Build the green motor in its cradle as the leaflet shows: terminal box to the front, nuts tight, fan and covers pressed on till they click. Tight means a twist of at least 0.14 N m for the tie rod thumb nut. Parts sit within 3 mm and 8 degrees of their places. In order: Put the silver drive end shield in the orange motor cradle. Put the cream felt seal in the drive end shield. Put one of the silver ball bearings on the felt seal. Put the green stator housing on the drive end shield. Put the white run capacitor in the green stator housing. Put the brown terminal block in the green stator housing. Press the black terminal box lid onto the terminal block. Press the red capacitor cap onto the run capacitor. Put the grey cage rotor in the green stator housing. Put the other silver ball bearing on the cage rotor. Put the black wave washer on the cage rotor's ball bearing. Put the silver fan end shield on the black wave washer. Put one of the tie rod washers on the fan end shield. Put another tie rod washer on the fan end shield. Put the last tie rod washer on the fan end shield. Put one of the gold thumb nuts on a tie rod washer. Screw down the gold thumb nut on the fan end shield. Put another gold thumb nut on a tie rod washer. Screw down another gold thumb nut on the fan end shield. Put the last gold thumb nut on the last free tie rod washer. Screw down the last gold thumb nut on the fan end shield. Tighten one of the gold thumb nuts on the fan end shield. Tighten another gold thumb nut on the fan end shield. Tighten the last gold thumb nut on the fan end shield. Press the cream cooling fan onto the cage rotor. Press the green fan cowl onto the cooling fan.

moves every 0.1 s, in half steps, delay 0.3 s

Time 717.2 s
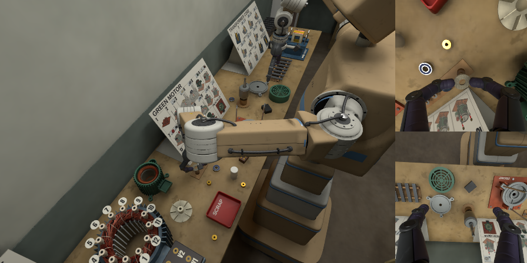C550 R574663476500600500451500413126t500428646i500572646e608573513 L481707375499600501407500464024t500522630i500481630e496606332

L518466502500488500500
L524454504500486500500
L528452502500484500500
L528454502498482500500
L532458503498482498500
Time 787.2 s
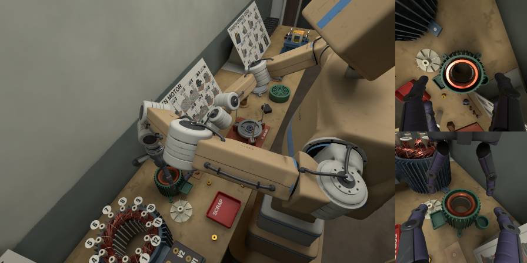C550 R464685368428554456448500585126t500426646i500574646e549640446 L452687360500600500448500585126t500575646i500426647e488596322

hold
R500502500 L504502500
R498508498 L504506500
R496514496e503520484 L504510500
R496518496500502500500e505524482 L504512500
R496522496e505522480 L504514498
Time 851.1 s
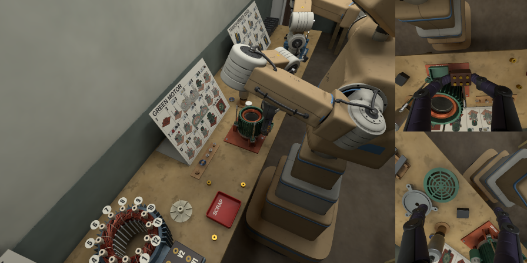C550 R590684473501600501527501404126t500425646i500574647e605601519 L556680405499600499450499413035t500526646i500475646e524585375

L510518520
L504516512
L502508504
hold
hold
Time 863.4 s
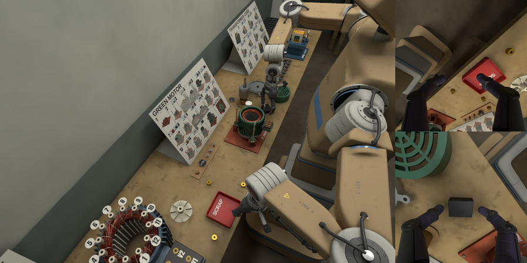C550 R571712465500600500527500404068t500457646i500542646e591614506 L527695324495598517404500472060t500539646i500462646e559614270

R502498500 L504496504
hold
R502498500
R502498500
hold
R502498500
R502500500 L502496502
hold
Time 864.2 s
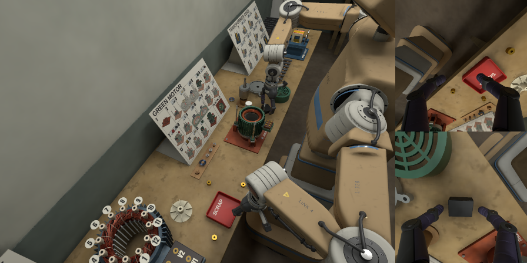C550 R571712465500600501527500404068t500457646i500542646e591614506 L528695325495598517404500472060t500539646i500462646e559614270

R504502502
R504504502
R504504502
R504502502
hold
R502500502
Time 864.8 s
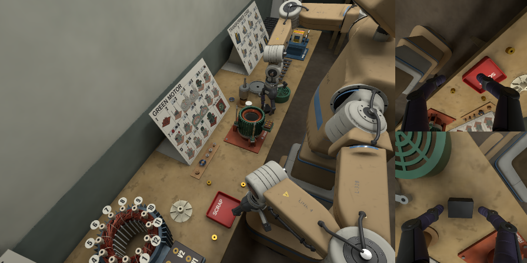C550 R571713465500600500527500404068t500457646i500542646e591615505 L528695325495598517404500472060t500539646i500462646e559614270

hold
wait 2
Rt500505500i500495500
hold
Rt500505500i500495500
Rt500505500i500495500
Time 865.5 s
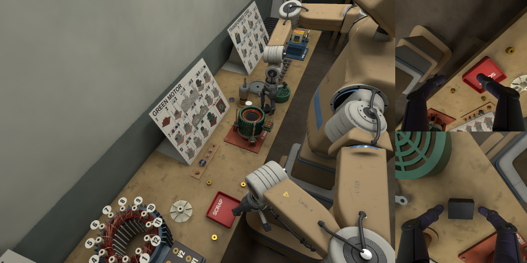C550 R571713465500600500527500404066t500458646i500541647e591615506 L528695325495598517404500472060t500539646i500462646e559614270

Rt500505500i500495500
Rt500505500i500495500
Rt500505500i500495500
R504498500t500505500i500495500
Rt500506500i500495500
Rt500504499i500495499
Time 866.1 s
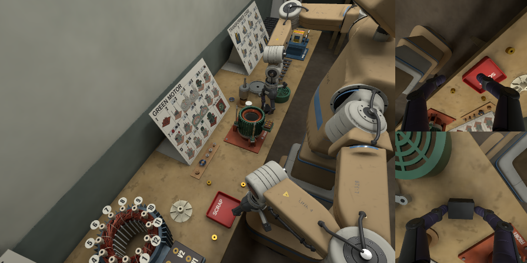C550 R571713465500600501527500404050t500466646i500533647e591615506 L528695325495598517404500472060t500539646i500462646e559614270

Rt500512496i500482495
Rt500519493i500470489
Rt500522493i500467488
Rt500522493i500467488
hold
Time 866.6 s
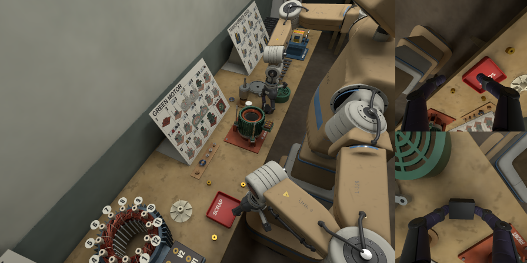C550 R571713465500600500527500404042t500472646i500530646e591615506 L528695325495598517404500472060t500539646i500462646e559614270

hold
R502484502
R502470502
R502454498
R504444494498502500500
R510446490500512498500
R514456486500524500500e496468494 Le498500500
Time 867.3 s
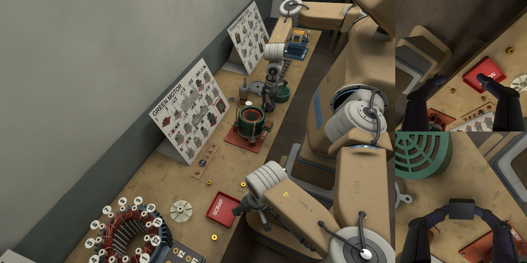C550 R571708465500600500526500404042t500472646i500530646e592612506 L528695325495598517404500472060t500539646i500462646e559614270

R518464482500530500500e492462488
R520466480500530500500e494460486 Le498498502
R520466482500530498500e494468488 L502496500500500502500
R522466482500532498500e496476490 L504498500
R520462482500530500500e498474492
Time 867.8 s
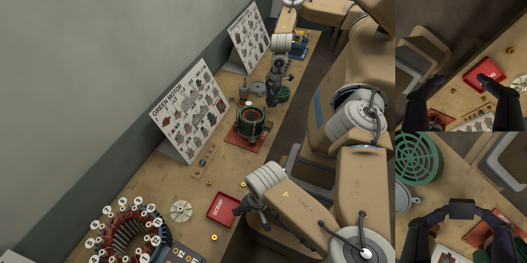C550 R574698462500600500510500401042t500472646i500530646e591604506 L528694325495598517404500472060t500539646i500462646e558613270

R520466482500530500500e498468488
R520466482498530500500e498458484 Le496498500
R520466480498530498500e498462482
R520468480500530498500
R522468478500530498500
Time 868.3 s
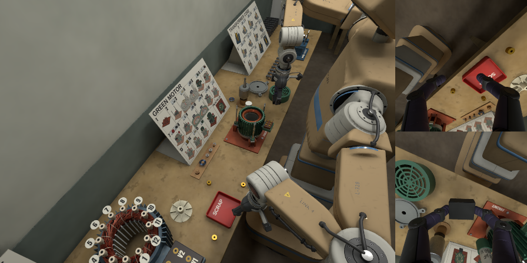C550 R578689457500600500482500402042t500472646i500530646e590596503 L528695325495598517404500472060t500539646i500462646e559615270

R518468482500528500500
R516474486500524500500
R512480490500518500500
R510484492500514500500
hold
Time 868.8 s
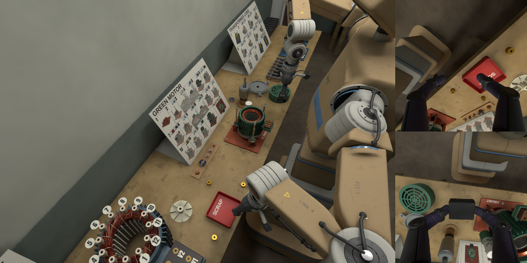C550 R583682451500600500458500409042t500472646i500530646e590588499 L528695325495598517404500472060t500539646i500462646e559614270

R506496498
R504498500
hold
B500501500
B500508500
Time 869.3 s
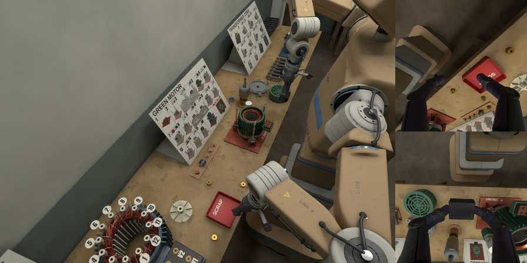C550 R584679450501600500450500413042t500472646i500530646e590586497 L528695325495598517404500472060t500539646i500462646e559614270

B501520500
B501534500
B501545500
B501552500
B502553500
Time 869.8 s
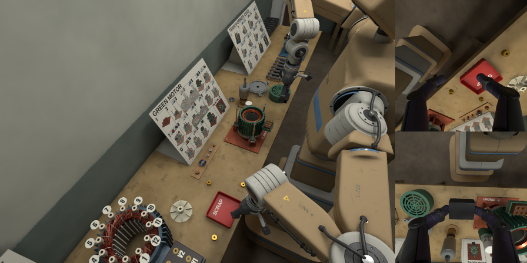C550 R581679444500600500451500413042t500472646i500530646e586586490 L524694319495598517404499472060t500539646i500462646e555614264

B502549500
B501542500
B501530500
B500516500
hold
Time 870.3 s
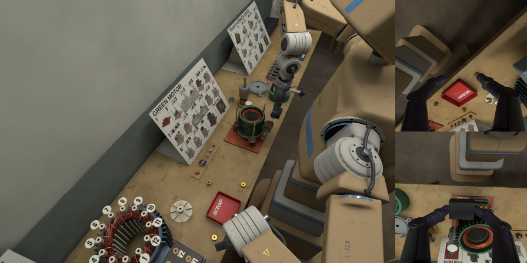C550 R567679421501600500451501413042t500472646i500530646e573586469 L511695296495598517404500472060t500539646i500462646e542614242

hold
hold
hold
hold
hold
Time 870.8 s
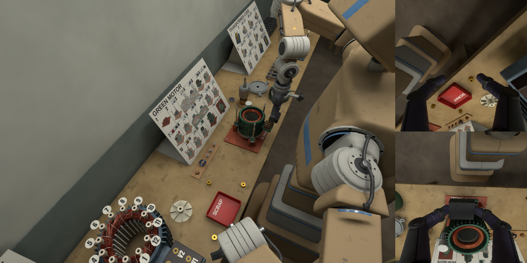C550 R566679418500600500450500413042t500472646i500530646e571586466 L510694293495598517404500472060t500539646i500462646e540614238

hold
R500498500 L498496490
R496500498 L490496476e510492496
R492500494 L482496458e518484492
R490500492 L476496446e520480492
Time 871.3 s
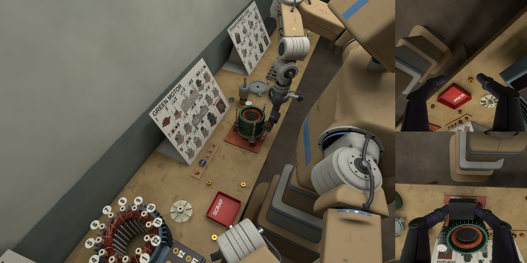C550 R566679418501600500450500413042t500472646i500530646e571586465 L509695292495598517404500472060t500539646i500462646e541614238

R490500492 L474498442e516480494
R490502494 L474498442e512478496
R492504496 L472500442
R496508498 L472498444498502502500
R498510500 L470498444
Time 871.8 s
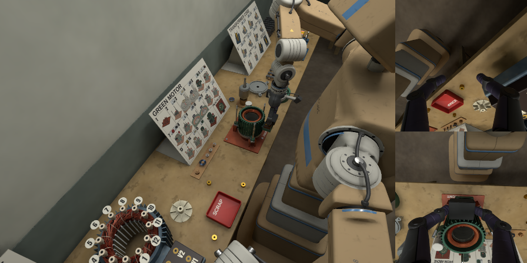C550 R562680416501600500450501413042t500472646i500530646e570587463 L502695279495598518404500472060t500539646i500462646e546610236

R498508502 L468496444
R500506502 L466498444
R500504502 L464500444
R502502502 L462500444
L462498444
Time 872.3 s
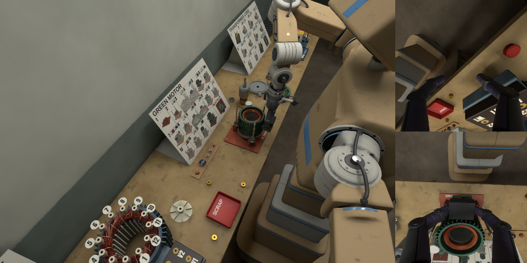C550 R561683416501600500451500413042t500472646i500530646e569589463 L493695264495598518404500473060t500539646i500462646e545608237

L466498446
L466500450
L460502460
L454504472
L448506490
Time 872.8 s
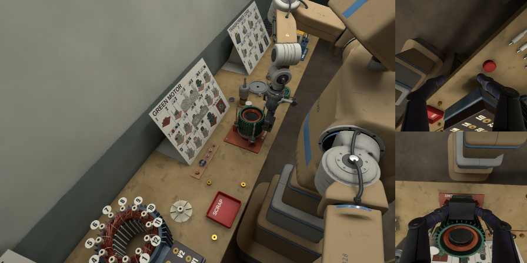C550 R561683416501600500451500413042t500472646i500530646e569589463 L484696251495598518404500473060t500539646i500462646e539608238

L446510504
L446514516
L450520518
L466528516
L482534512
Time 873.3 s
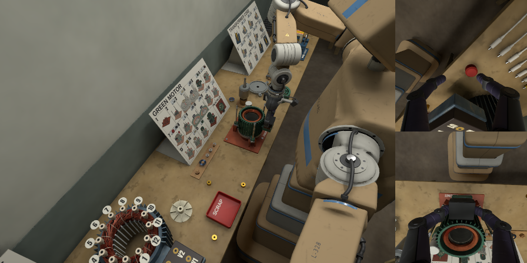C550 R561683416501600500451500413042t500472646i500530646e569589463 L471699247495598518404500473060t500539646i500462646e525609246

L498530508
L502524508
L504512504
hold
hold
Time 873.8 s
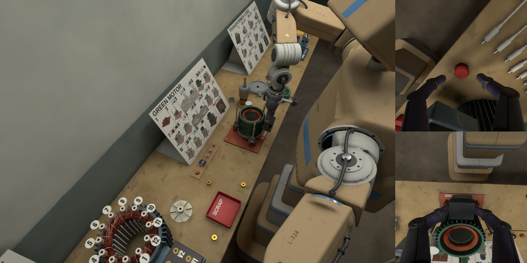C550 R561683416501600500451500413042t500472646i500530646e569589463 L464707250495598517404500473060t500539646i500462646e516614253

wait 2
R502498500500498500500 L504498502
R502500500498498500500 L504502502
R500502502498498502500 L502506502
R500502502498498502500 L502510502
R502500502498498502500 L502512502
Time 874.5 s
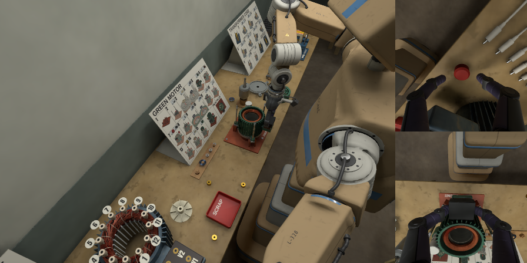C550 R561683416501600500451500413042t500472646i500530646e569589463 L464708250495598517404499473060t500539646i500462646e516615254

L502510502500498500500
L502508502
L502508502
L502506504
hold
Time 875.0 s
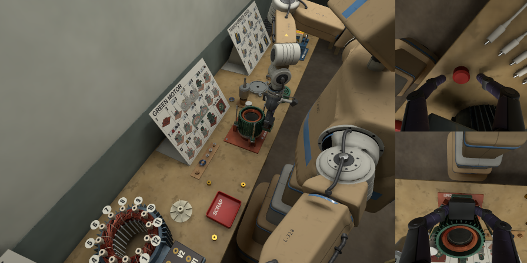C550 R560684416500600498452498412042t500472646i500530646e569590464 L464711250495598517404500473060t500539646i500462646e514616255

L504498502
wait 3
R502498500
hold
L506496500
hold
hold
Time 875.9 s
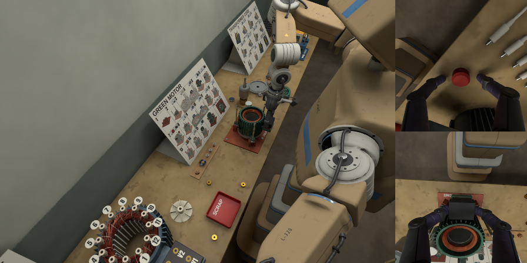C550 R560684416500600499452499412042t500472646i500530646e569590464 L463713251495598517404500472060t500539646i500462646e514617256

hold
Lt500495500i500505500
R504498500
Lt500495500i500505500
Lt500495500i500505500
R504498500 Lt500495500i500505500
Lt500495500i500505500
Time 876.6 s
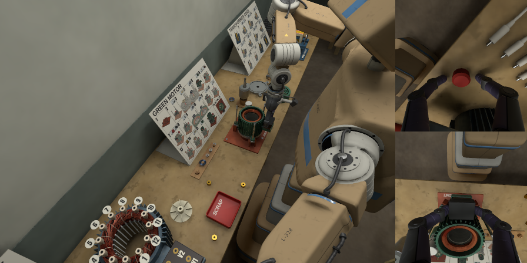C550 R560684416500600499452498412042t500472646i500530646e569590464 L463713250495598517404500472052t500535646i500466646e514617256

Lt500495500i500505500
Lt500495500i500505500
Lt500495500i500505500
Lt500495500i500505500
Lt500500501i500501500
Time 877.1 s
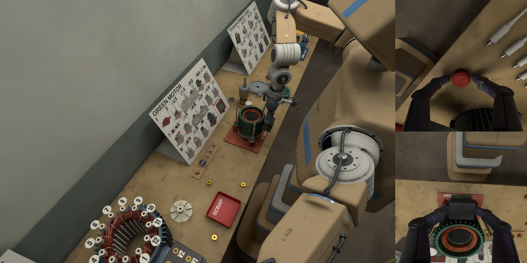C550 R561684416500600498452498412042t500472646i500530646e569590464 L463713250495598517404500472040t500528646i500471646e514617256

Lt500493498i500512497
Lt500484494i500524491
Lt500478490i500531486
Lt500479491i500530487
Lt500479492i500531487
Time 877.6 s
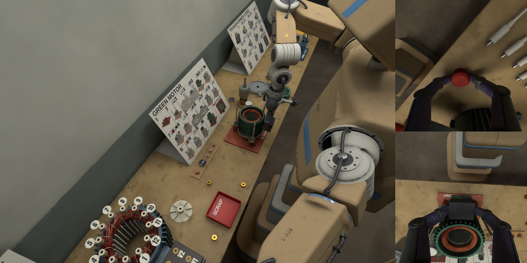C550 R561684416500600498452498412042t500472646i500530646e569590464 L463713250495598517404500472032t500524646i500475647e514617256

R504500502
R504502500
R502502500
R502502502
R502504502
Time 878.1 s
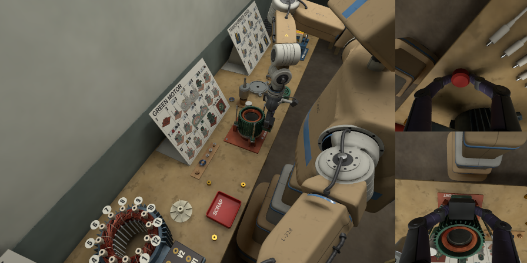C550 R561684416500600499452499412042t500472646i500530646e569590464 L463714250495598517404500472029t500522645i500476646e514617256

hold
R502504500
R502504500
R502504500
R504502500
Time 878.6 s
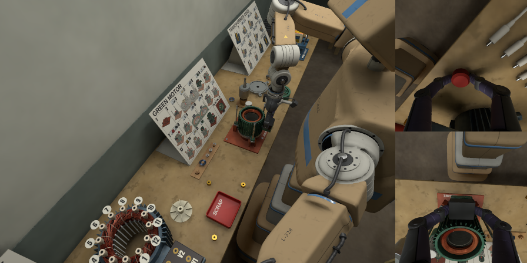C550 R560685416500600499452499412042t500472646i500530646e569591464 L463714250495598517404500472029t500522645i500477646e514617256

R504502502
hold
R502498500
hold
hold
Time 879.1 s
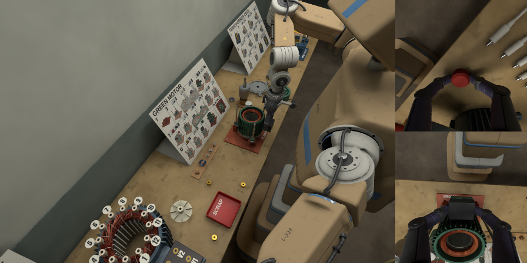C550 R560687416500600499452499412042t500472646i500530646e568592464 L463713250495598517404500472029t500522645i500477646e514617256

R504500500
hold
R504502500
R502502502
R502504502
hold
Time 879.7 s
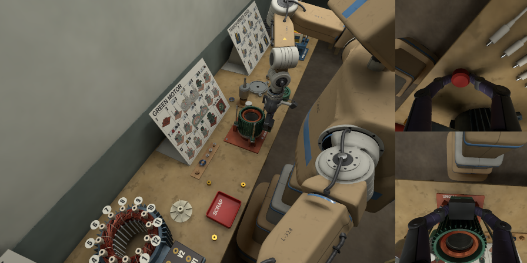C550 R560687416500600499452499412042t500472646i500530646e568593463 L463713250495598517404500472029t500522645i500477646e514617256

R504506502
hold
R504506500
hold
hold
Rt500531488i500455478
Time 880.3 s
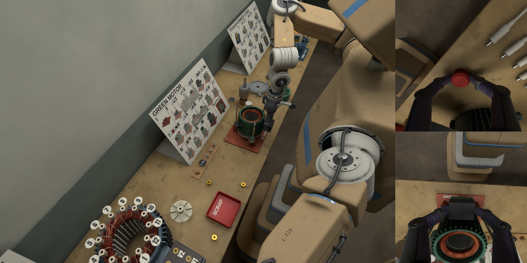C550 R560687416500600499452499412041t500472646i500530646e568593464 L463714250495598517404500472029t500522645i500477646e514617256

Rt500534485i500452474
Ri500451474
hold
hold
R502506500
hold
R504506500
R504508500
hold
R502508500
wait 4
R504506500
R504504500
R502502500
R502500500
hold
hold
Rt500528489i500457480
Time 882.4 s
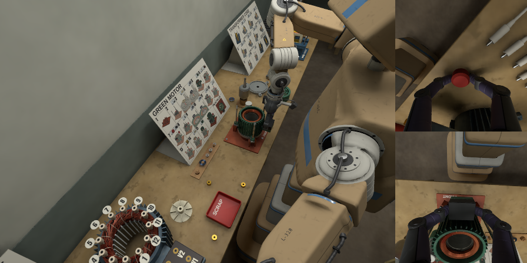C550 R560687416500600499452499412041t500472645i500530646e568593464 L463713250495598517404500472029t500522645i500477646e514617256

Rt500522493i500465486
Rt500515496i500474492
Rt500512498i500480495
Rt500510498i500483496
Rt500509499i500486497
R504500502t500508498i500488497
Rt500507499i500489498
R504498502t500506499i500490498
R504496500i500491498
R504496500t500505499
R504496502i500491498
R504494500
Ri500492498
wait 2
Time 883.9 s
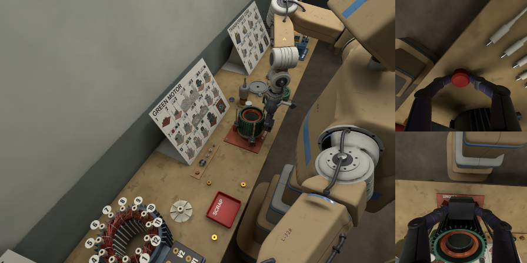C550 R560687416500600499452499412044t500470646i500530646e568593464 L463713250495598517404500472029t500522645i500477646e514617256

R504494500t500505499
R504492500
R504492502
R504492502
R504492502
R504492500
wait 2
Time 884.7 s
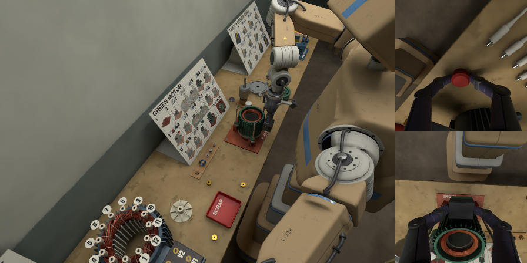C550 R561686416500600498452498412044t500470646i500531646e568592464 L463713250495598517404500472029t500522645i500477646e514617256

hold
Rt500502499i500496499
Rt500501500i500500501
Rt500498500i500502500
Rt500496500i500504500
Rt500488500i500510500
R502498502t500486500i500513500
hold
